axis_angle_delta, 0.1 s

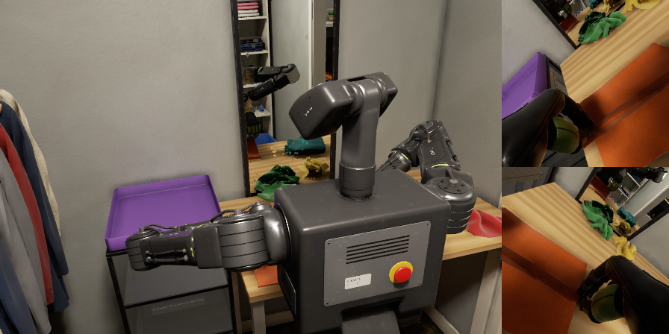R 378 -107 881, 7 0 -100, 100 -3 7, 2, tips 12 39 123, 21 55 126, 3 58 126, -13 49 122, -28 51 109. L 381 109 882, 8 0 -100, -100 5 -8, 0, tips 12 -45 122, 21 -57 127, 4 -57 126, -12 -48 121, -27 -50 110. Base. Camera -564 313 1580, 90 -18 -40, -22 -97 -6

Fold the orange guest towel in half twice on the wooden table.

right position: -1.4 -0.1 -2.4; rotation: 0.51 -0.84 -0.19 0.2; gripper: 0.0; thumb: 0.5 1.5 -0.5; index: 0.0 -1.0 -0.4; middle: 0.1 -0.7 -0.3; ring: 0.0 0.0 0.0; little: 0.0 0.0 0.0
left position: -1.4 -0.1 -2.4; rotation: 0.46 0.88 -0.12 0.1; thumb: 0.8 -2.7 -1.5; index: -0.1 2.4 -1.1; middle: 0.1 1.3 -0.7; ring: 0.0 0.0 0.0; little: 0.0 0.0 0.0
base: 0.0 0.0 0.0
